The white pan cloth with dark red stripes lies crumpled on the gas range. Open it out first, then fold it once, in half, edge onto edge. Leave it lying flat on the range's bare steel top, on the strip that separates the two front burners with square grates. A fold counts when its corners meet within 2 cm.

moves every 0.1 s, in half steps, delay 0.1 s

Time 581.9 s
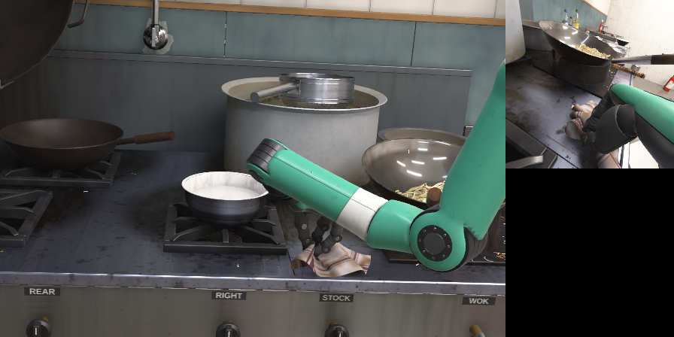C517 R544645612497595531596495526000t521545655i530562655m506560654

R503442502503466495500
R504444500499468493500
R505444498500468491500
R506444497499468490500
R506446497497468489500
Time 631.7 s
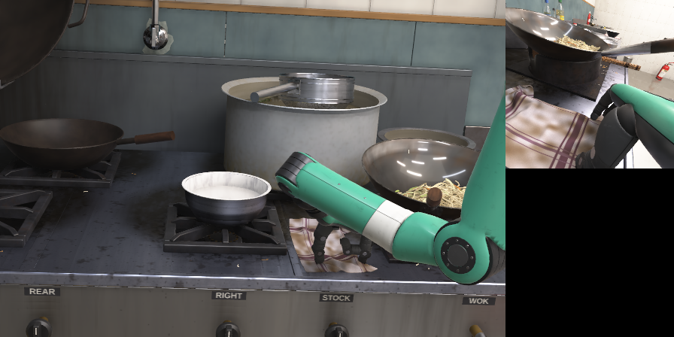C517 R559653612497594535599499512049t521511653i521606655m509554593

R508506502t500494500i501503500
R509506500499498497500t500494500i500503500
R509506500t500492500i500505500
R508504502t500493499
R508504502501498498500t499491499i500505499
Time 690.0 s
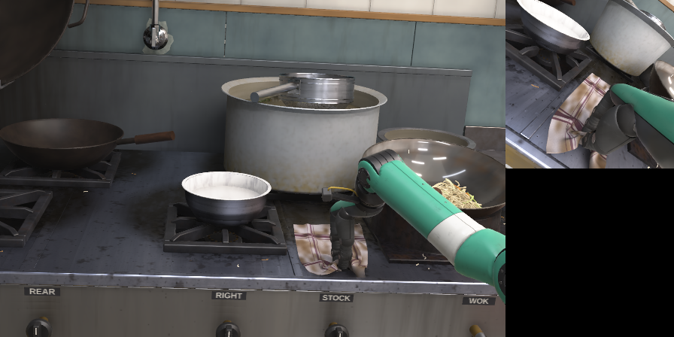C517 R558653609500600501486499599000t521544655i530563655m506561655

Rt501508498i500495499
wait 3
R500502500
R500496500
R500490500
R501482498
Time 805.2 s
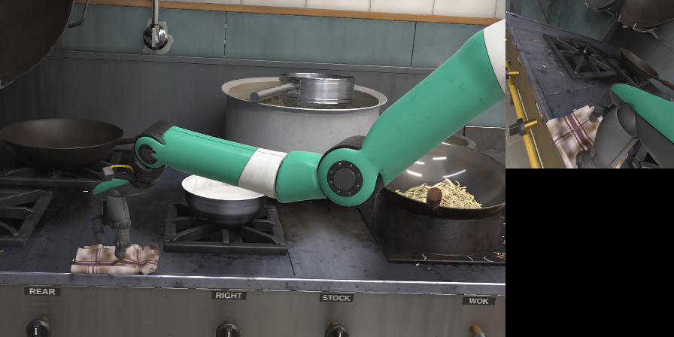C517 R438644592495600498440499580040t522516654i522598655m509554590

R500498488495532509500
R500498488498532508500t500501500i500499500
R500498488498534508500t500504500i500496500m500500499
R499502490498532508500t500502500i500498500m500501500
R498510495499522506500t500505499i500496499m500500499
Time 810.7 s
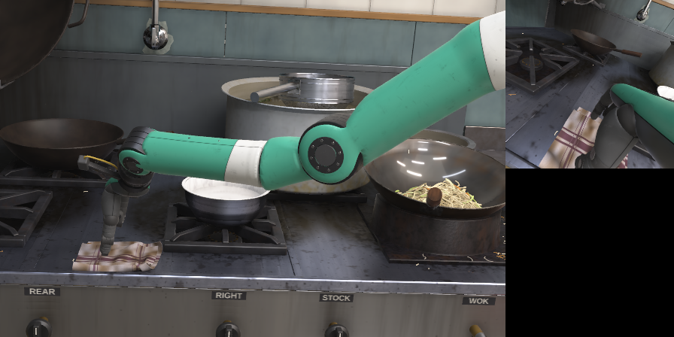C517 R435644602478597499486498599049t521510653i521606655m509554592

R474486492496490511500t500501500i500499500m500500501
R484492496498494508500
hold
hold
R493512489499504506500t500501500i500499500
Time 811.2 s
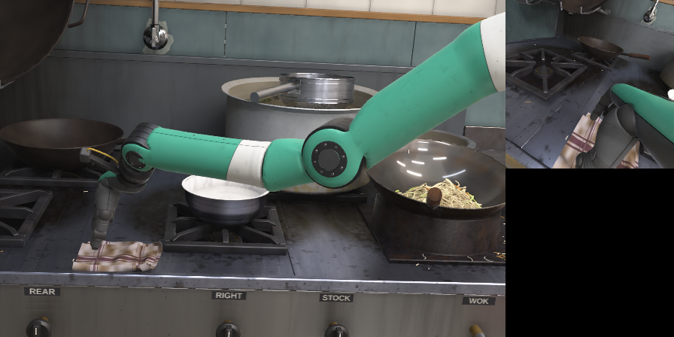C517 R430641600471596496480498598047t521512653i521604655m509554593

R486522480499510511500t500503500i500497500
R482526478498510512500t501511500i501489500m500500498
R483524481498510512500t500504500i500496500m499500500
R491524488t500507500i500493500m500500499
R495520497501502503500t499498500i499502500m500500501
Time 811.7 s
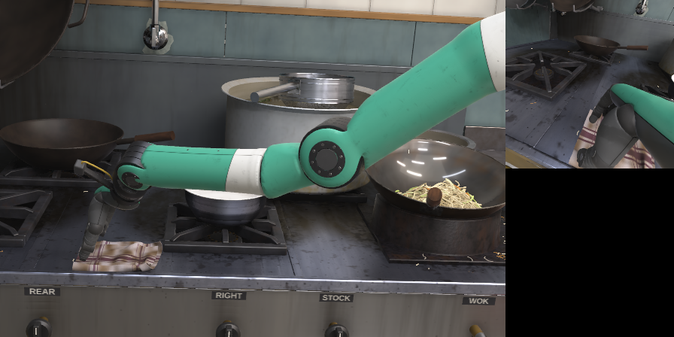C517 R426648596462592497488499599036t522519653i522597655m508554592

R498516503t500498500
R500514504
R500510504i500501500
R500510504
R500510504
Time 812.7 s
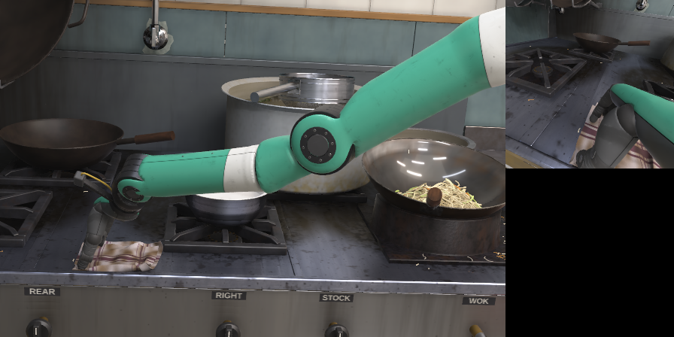C517 R425653597461592497489499599040t522516653i521598655m508554593

Rt499502501
Rt499500501i500503500
R502506501502504501500t499499500
R502506504502506501500t499496500i500505500
R502506504501506498500i500503500
R504506505t500495500i500504500
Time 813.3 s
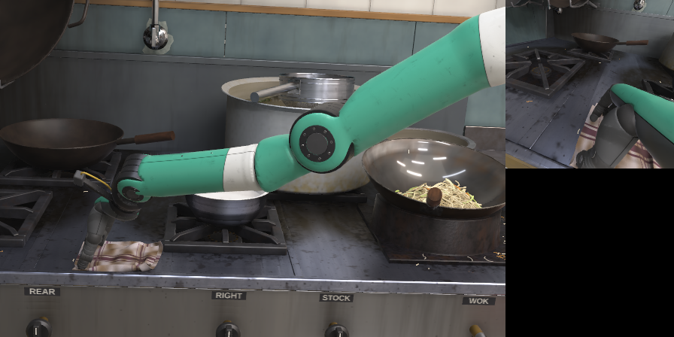C517 R425653598460592497491499600043t521514653i521601655m508554593

R504506505501504498500t500496500i500503500
R503506502502506501500t499496500
hold
hold
R503506499501500498500t499498499
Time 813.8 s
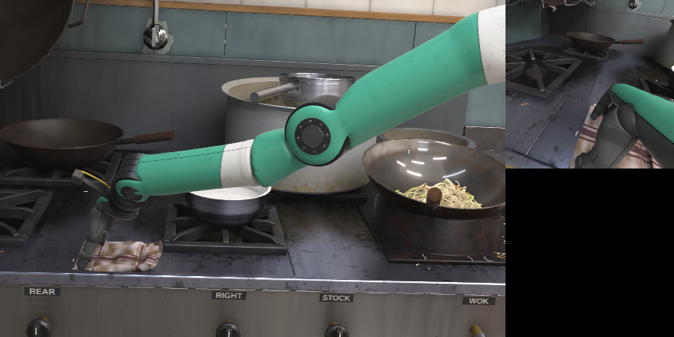C517 R426653599460592499495499600050t521510654i521605655m508554593

hold
hold
Rt499499500
Rt499500500
hold
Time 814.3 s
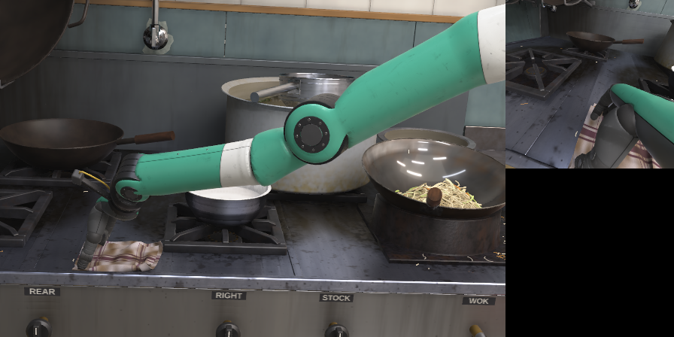C517 R426653599461592499495499600051t522509653i521605655m508554593

hold
R501502498t498500500
Rt498501500
R501500498
R503498499
hold
R504488500
R509470500t500501501
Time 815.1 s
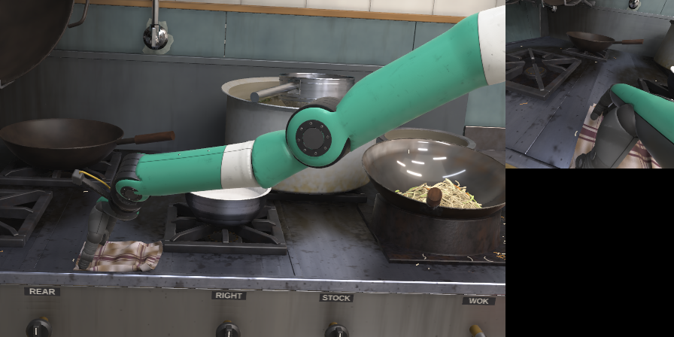C517 R426652599461592499495499600050t520510653i521605655m508554593

R513462501500496500500
R514466499500488496500t501500500
R513478498502482492500
R508490498501474489500
R506496497501470489500
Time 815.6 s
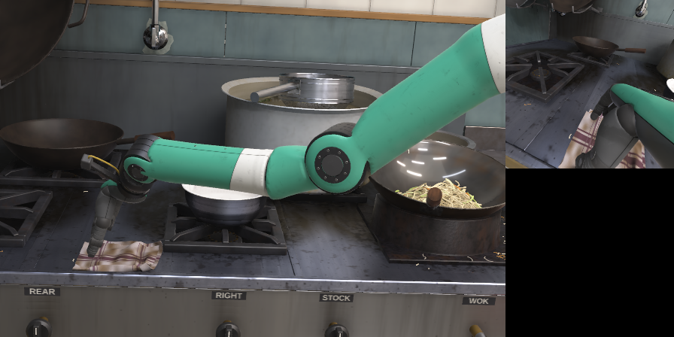C517 R430645599465594496484498599050t521510653i521606655m508554593

R506496497502468488500
R507498495504468489500i500501500
R506498497504468489500
R507500495504468489500
R507498495506468490500
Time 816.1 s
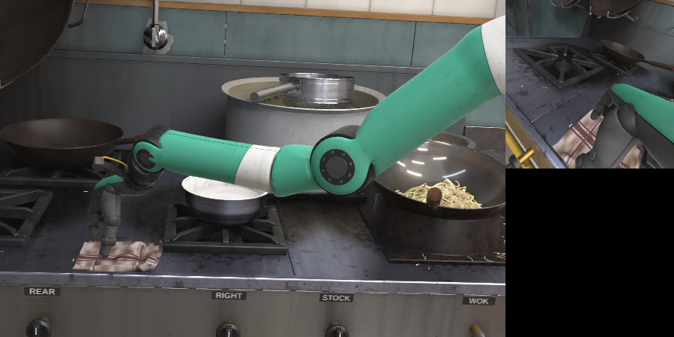C517 R432644597479597491454498589050t521510653i521606655m508554593

R507498495506468490500t500499500
R506496494506468490500
R506498494508468491500
R508500493508468491500
R508498493508470491500i500501500
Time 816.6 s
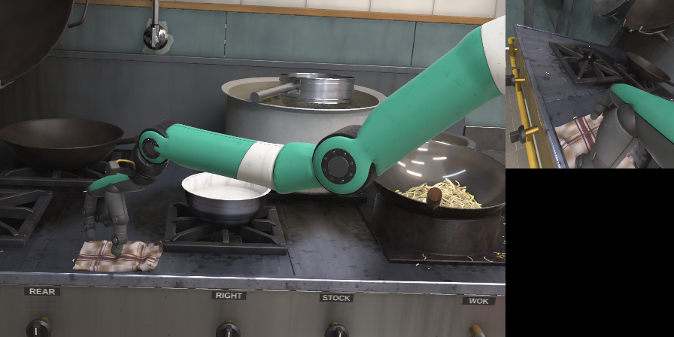C517 R435644596492599494429499570051t521509653i521606655m508554593

R507496495509470492500
R507498495510468494500
R508500493510468494500
R508498491510468494500t500499500
R507498492510468494500
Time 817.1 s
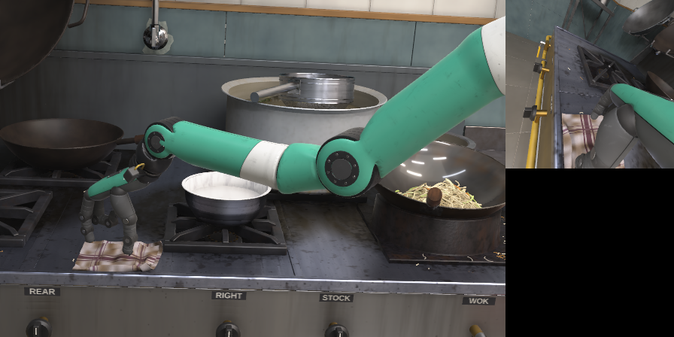C517 R437644594500600503411498545051t521509653i521607655m508554593

R508504493510472494500
R507514495506478497500
R505526496504486498500
R503538499503494499500
R500538500
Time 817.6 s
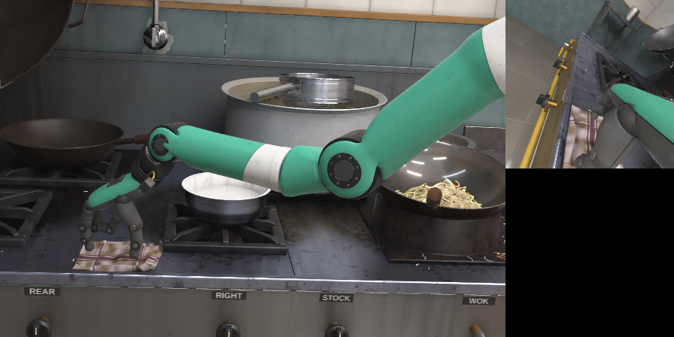C517 R439648593502599510403499526052t521509653i521607655m508554593

R500530500
R500516504
R498506512
R497502521
R495502525
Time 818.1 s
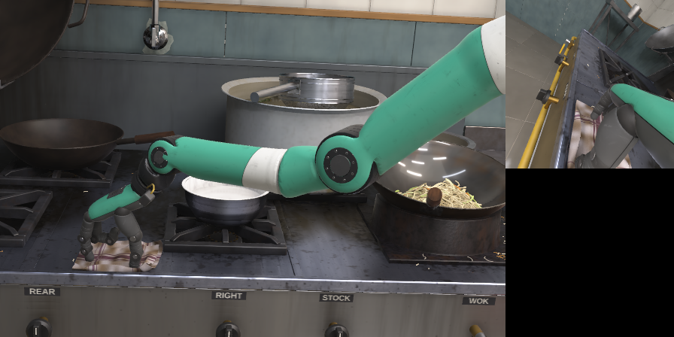C517 R439653595502599510403499526053t521508653i521607655m508554593

R496502519
R498502508i500501500
hold
hold
Rt500501501
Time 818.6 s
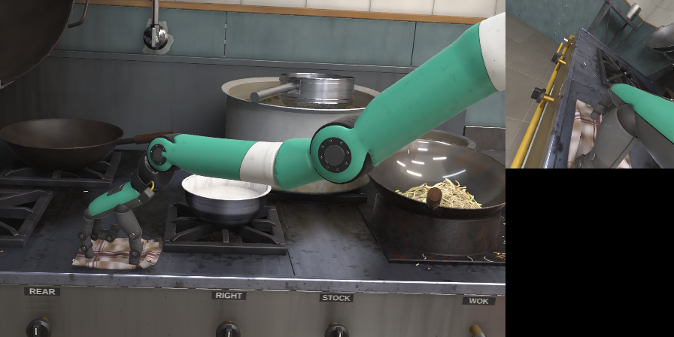C517 R438653598502599510403499526053t521508653i521608655m508554593

Rt501501501
hold
hold
Rt500505500i500495500m500500499
Rt500511500i501489500m500499496
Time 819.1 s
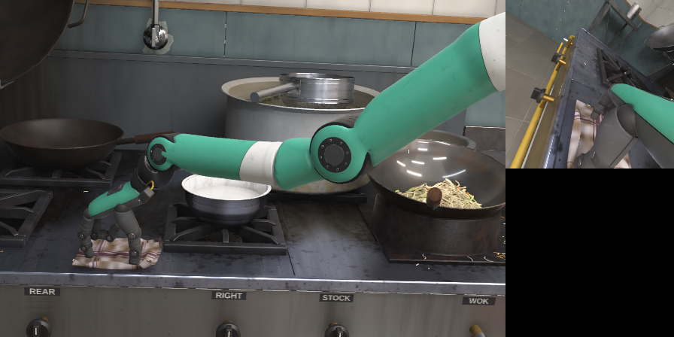C517 R438653598502599510403499526053t521508654i521608655m508554593

Rt501516499i502485500
Ri501489499m500500496
Rt501509499i500493499m500500496
Rt500506499i499496499m500500496
Rt500503500i499498500m500500496
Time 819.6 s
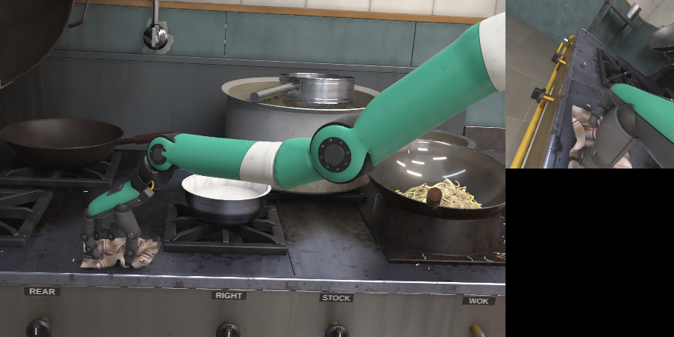C517 R438653598502599510403499526030t522523653i522591654m508554586

Rm500500497
Rm500501499
Rm500501502
Rm500500503
Rm500500504
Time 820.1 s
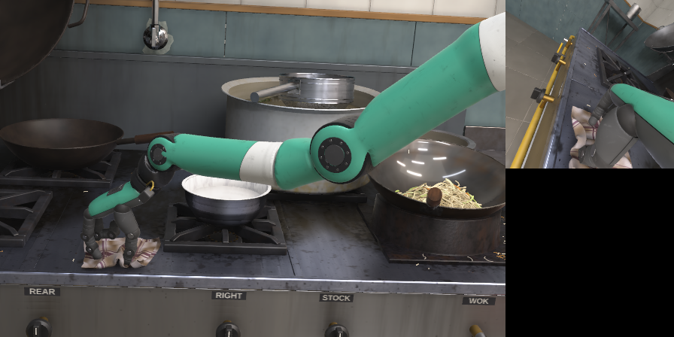C517 R438653598502599510403499526028t521524653i522590654m508555585

R502502501500500500500i500501500
R502502501499498497500t500495501i500506501m500500503
R500500500498498495500t500496500i500504500m500500503
R503502499t500490500i499510500m500500503
R505502498499498497500t500498500i499504500m500500504
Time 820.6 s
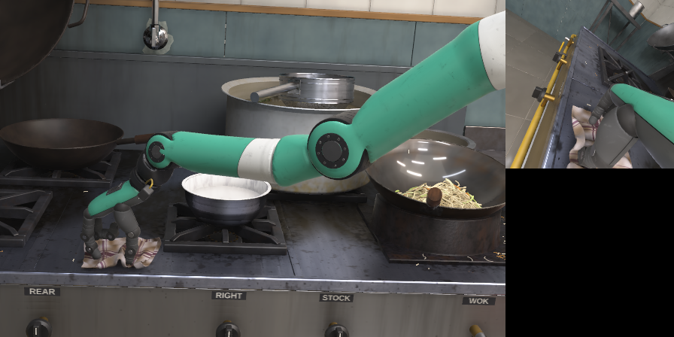C517 R438653599504599510403502525033t521521653i522594654m508554590

R507502499500496500500t500494500i499509500
R506504501500496500500t500499500i500506500
R507504499t500493500i500512500
R507502499501498498500t500498500i500506501
R507504499t500494500i500511500
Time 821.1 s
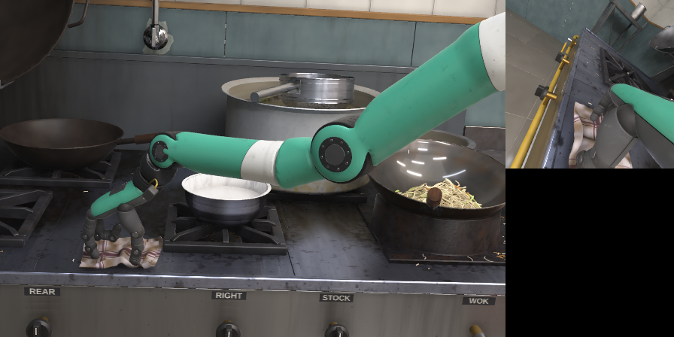C517 R440653598504599510402502522046t521513653i521604654m508554593

R507504499498498499500t500497500i500506500
R509504500498496499500t500492500i501511499
R509504500t500496500i501506500
R507504499499498497500t500492500i501510499
R504502500499498497500t500495500i501506500
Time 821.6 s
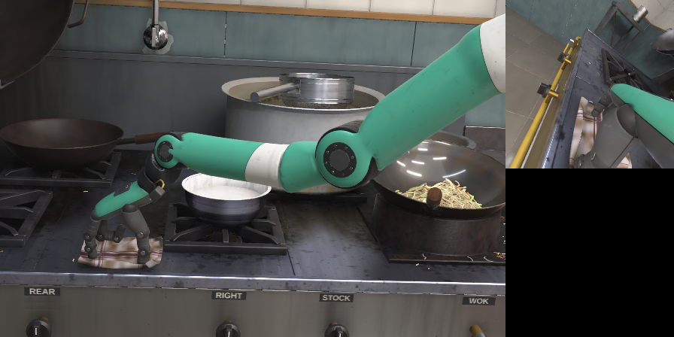C517 R442653598503599510402501520058t521506653i521615654m508554593

R506504501500498500500t500490500i501510499
R507502499500498500500t500486499i501512498
Rt501482498i501513497
Rt501484496i501511496
Rt500490496i500505498
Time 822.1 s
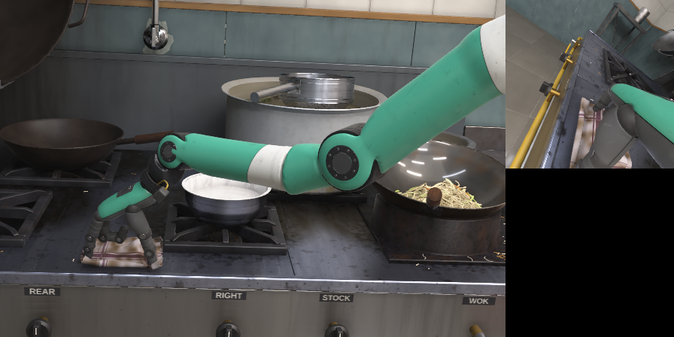C517 R443653598503599510402501518084t522488652i523631652m508554593

Rt500494497i499500500
Rt500501500i499495502
Rt500505503i499494503
R500500500
Ri500496502
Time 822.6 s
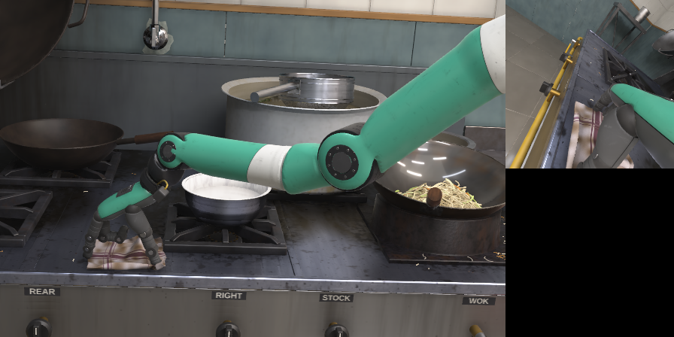C517 R443653598503599510402502518087t522485651i522630652m508554593

Ri500497501
Ri500497501
hold
hold
hold
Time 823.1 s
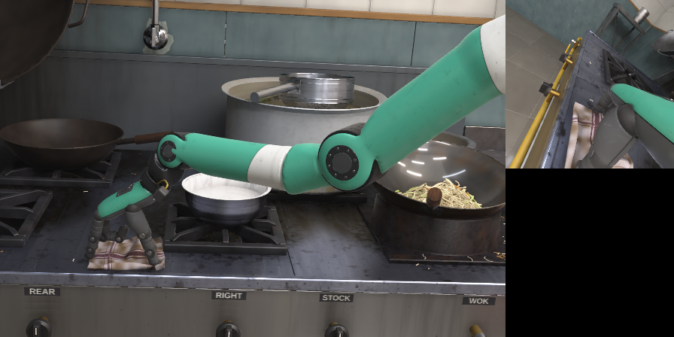C517 R443653598503599510402501518083t522487652i521626654m508554593

Ri500501499
Ri500502499
hold
Ri500504499
hold
Ri501505498
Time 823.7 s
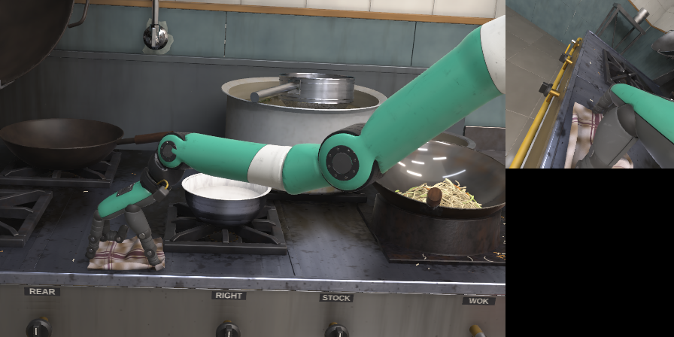C517 R443653598503599510402501518083t522487652i521625654m508554593

hold
hold
Ri500504499
hold
hold
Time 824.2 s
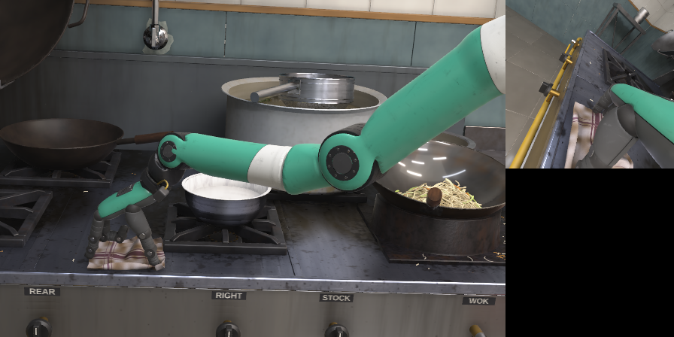C517 R443653598503599510402501518084t522487652i522627654m508554593

Ri500503499
hold
hold
Ri501500500
Ri501499500
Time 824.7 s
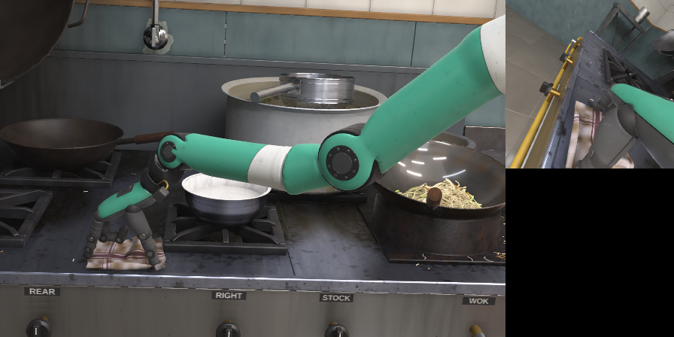C517 R443653598503599510402501518086t522487652i521631652m508554593

Ri500498501
Ri500498501
Ri500497501
Ri500497501
hold
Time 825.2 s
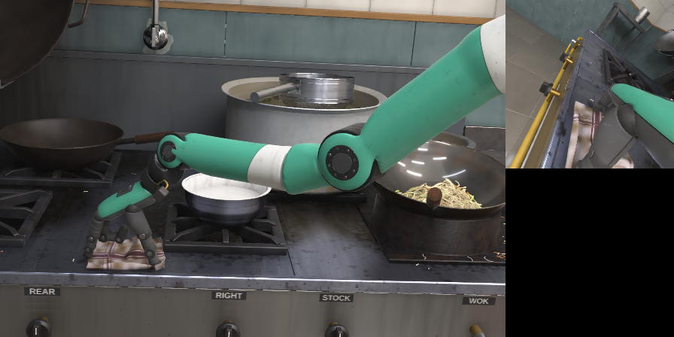C517 R443653598503599510402501518085t522487652i522630653m508554593

hold
hold
hold
Ri500498500
hold
hold
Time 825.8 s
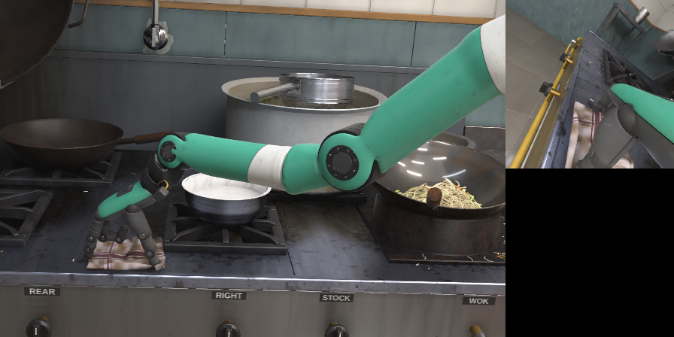C517 R443653598503599510402501518084t522487652i522628653m508554593

hold
hold
Ri500498500
Ri500496501
Ri500495501
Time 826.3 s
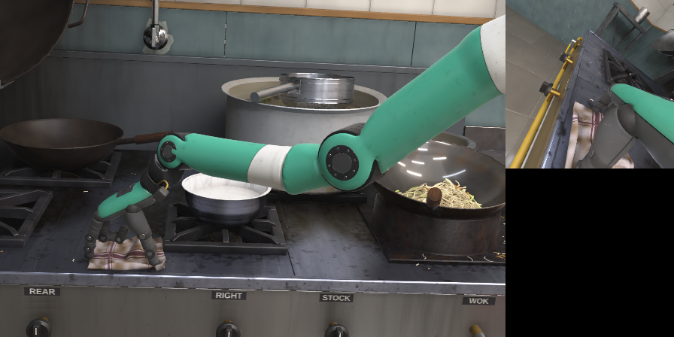C517 R443653598503599510402501518084t522487652i522627653m508554593

Ri501493502
Ri501492502
Ri501492503
Ri501492502
hold
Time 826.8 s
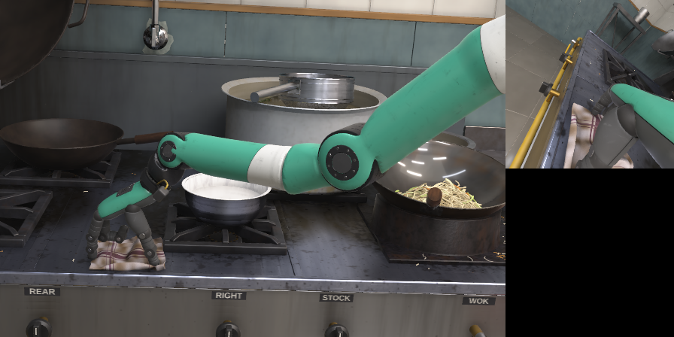C517 R443653598503599510402501518080t522487652i522620655m508554593

Ri500496501
Ri500496501
hold
Ri500499500
Ri501501500
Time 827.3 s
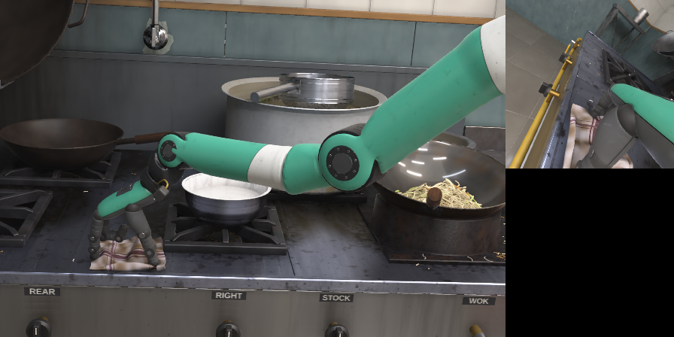C517 R443653598503599510402501518077t522487652i522614656m508554593

hold
Ri501501500
Ri500502499
Ri500503499
Ri500502500
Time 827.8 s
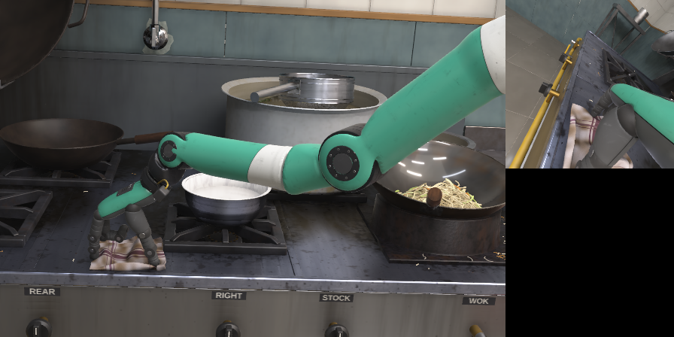C517 R443653599503599510402501518078t522487652i522616656m508554593

Ri500499501
Ri500499500
Ri500501499
Ri500502499
hold
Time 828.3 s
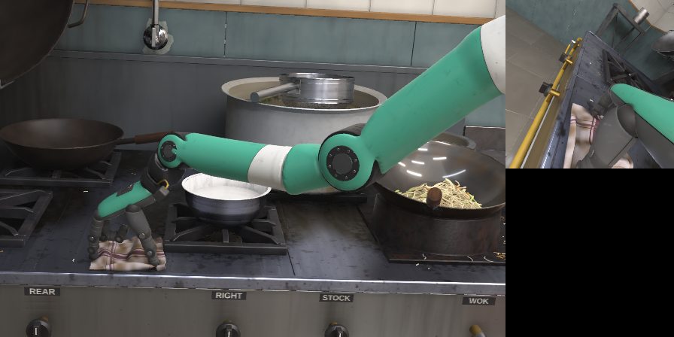C517 R443653598503599510402501518079t522487652i522618655m508554593

R500502500t500504501i501497501
R497496501501498503500t500501501i501499501
R496490500501498507500t500503501i501496501
R493484501502500508500t499500500i500502500
R492480502502500508500i499508498
